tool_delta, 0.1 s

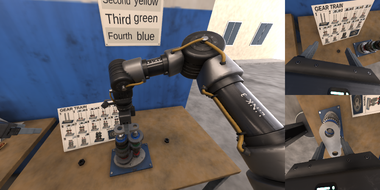R -78 375 332, 1 100 0, -18 1 98, 50. L -493 332 284, 15 77 63, 97 0 -22, 88. Base. Head -11 30. Camera 1448, 0 50 87, 100 0 0

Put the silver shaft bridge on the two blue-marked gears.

R500500509500500499480 L500500500500500500500 B500500500
